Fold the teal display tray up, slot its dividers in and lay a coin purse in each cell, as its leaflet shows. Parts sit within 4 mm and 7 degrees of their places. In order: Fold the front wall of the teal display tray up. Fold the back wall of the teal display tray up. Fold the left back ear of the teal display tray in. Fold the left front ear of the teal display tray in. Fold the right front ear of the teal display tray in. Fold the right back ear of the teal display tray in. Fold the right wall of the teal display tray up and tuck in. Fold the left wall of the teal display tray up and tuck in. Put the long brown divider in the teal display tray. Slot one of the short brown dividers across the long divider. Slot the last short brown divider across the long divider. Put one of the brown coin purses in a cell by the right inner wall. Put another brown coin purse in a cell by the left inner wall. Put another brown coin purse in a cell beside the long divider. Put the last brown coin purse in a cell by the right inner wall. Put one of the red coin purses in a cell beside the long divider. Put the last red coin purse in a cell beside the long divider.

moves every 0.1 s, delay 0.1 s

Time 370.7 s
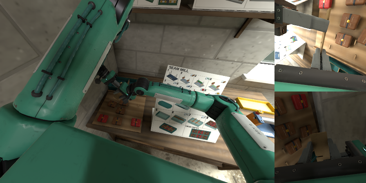C550 R468622344428564525437424515039e596593302 L472622360563577485426564518002e484510327 E517549

hold
hold
R501499499500500500514
R500499499500500500513
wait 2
R501499498
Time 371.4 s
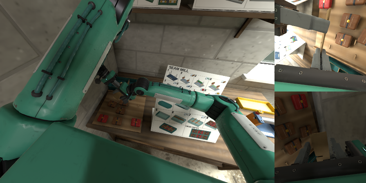C550 R468622344427564525438423515052e596594302 L472622360563577485426564518002e484510327 E517549

hold
L501499498
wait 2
R508492496
R516486492500500499500 L499500501500500501500
R523487485500499494500 L497504514501500505500
R527492478499498488500 L494510529503500510500
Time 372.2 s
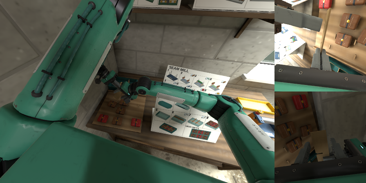C550 R471619343428565525437424515052e599592301 L472622360562577485425564518002e485510327 E517549

R529494475499498485500e515471502 L492513536503500513500
R529495474498498484500 L491513537503500513500
R528495474498497484500 L490512537504500513500
R528495474498497484500 L490513537504500513500
R529494473498498484500 L491513537504499513500
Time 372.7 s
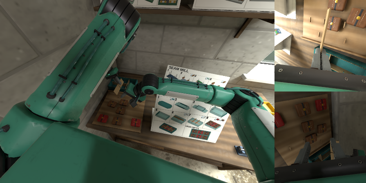C550 R486616331445581521420442514052e606579301 L468629378545589489414546521002e489520330 E517549

R530494474498498485500e510472499 L491512536504499513500
R535496475498497487500 L493513530504500511500
R540498477497496489500 L495513524503500508500
R544500477496495490500 L496514521502500507500
R545499477496495490500 L495513522502500507500
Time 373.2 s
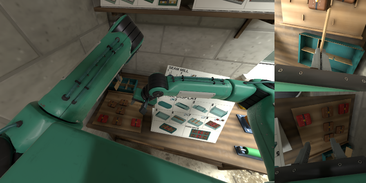C550 R503614319465592517408463511052e614567299 L464637396526596494406527523002e492532333 E517549

R545498477496495489500 L495514522503499507500
R545498477496496489500e526485481 L495514522503499507500
R544498478496496490500 L495514521502500507500
R544498478496495490500 L495514521502500507500
R544498478496495490500 L495514521503500507500
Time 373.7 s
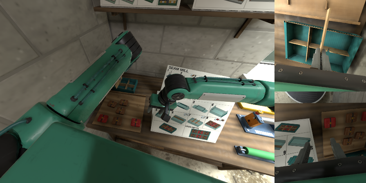C550 R526614308481598508402481506052e628561289 L461644408514599497404514523002e490543337 E517549

R544499477496496490500 L495513521503499507500
R544498477496496490500e523489474 L496513521502499507500
R542497479496496490500 L496512519502500506500
R527498486 L497507512502500504500
R509499494499499497500
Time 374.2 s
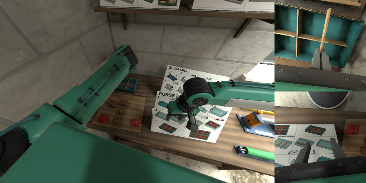C550 R549613297498600501400498498052e641556276 L459652420501600500403501523002e487556340 E517549

hold
hold
R499500499
hold
L499499499
R499500499 L498499499
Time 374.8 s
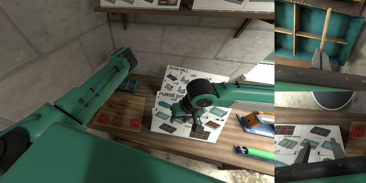C550 R552613295500600500400500498052e642555274 L459653421500600501403500522002e487557340 E517549

hold
hold
hold
L499500499
L499501499
L499502500
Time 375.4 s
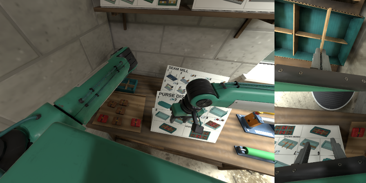C550 R552613295500600500400500498052e642555275 L458653421500600501403500522002e486557340 E517549

L499503500
L499504499
L499504498
L500504499
L500504499
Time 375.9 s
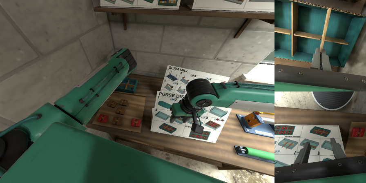C550 R552613295500600500400500498052e642555275 L458655421500600501403500522002e486559341 E517549

L499504499
L499504499
L499504499
L499504499
L500504499
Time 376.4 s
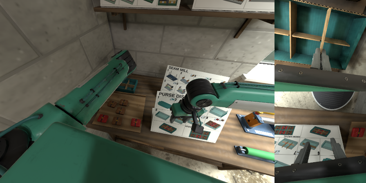C550 R552613295500600500400500498052e642555275 L458658421500600501403500522002e485561341 E517549

L500504498
L499504498
L499504499
L499504499e493505504
L499504499
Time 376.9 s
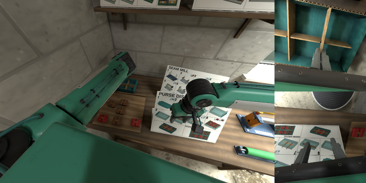C550 R552613295500600500400500498052e642555275 L458660421500600501403500522002e484563341 E517549

hold
hold
hold
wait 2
L501499498
L501498498
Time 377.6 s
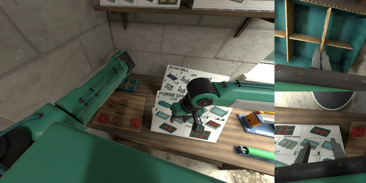C550 R552612295500600500400500498052e642555275 L458660421500600501403500522002e484562342 E517549

L501499498
hold
L500501499
L499502499
hold
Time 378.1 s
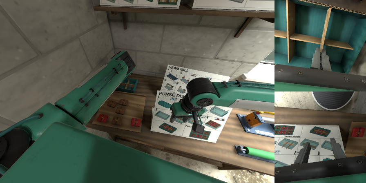C550 R552612295500600500400500498052e642555275 L458661421500600501403500522002e484562342 E517549

L500502499
hold
hold
hold
L499501499
L499503499
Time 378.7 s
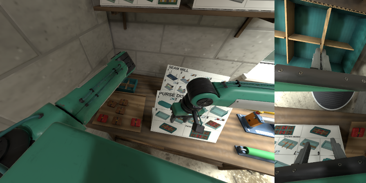C550 R552612295500600500400500498052e642555275 L458662421500600501403500522002e484563342 E517549

L499504499
L500504499
L500504499
L500503498
L499502498
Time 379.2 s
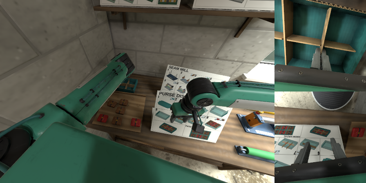C550 R552612295500600500400500498052e642555275 L458664421500600501403500522002e483565342 E517549

L499502498
L500502499
L500503499
L500504499
hold
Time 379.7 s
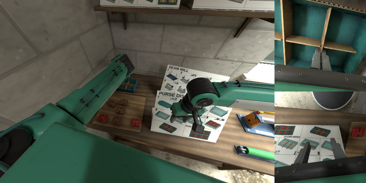C550 R552612296500600500400500498052e642555275 L458665422500600501403499522002e483565342 E517549

hold
L500502499
L500501499
L500499499
L500498499
L501498499
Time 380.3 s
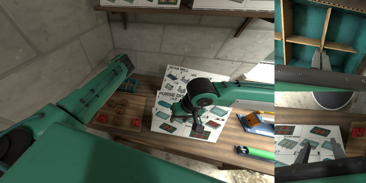C550 R552612296500600500400500498052e642555275 L458665421500600501403500522002e483565342 E517549

L502498498
L503498498
L503498498
L502499498
L503499498
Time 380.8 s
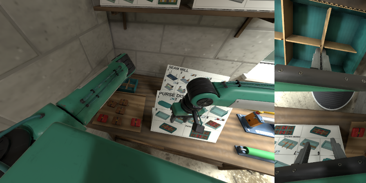C550 R552612295500600500400500498052e642555275 L460664421500600501403500522002e484565341 E517549

L506499497
L510498496
L513498496
L514499496
L513499495
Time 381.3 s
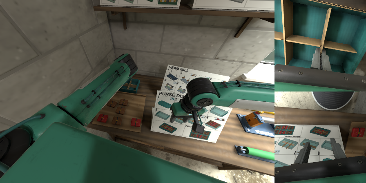C550 R552612295500600500400500498052e642555275 L465664420500600501403500522002e487564340 E517549

L512499495
L512499496
L512499496
L509499496
L506499497
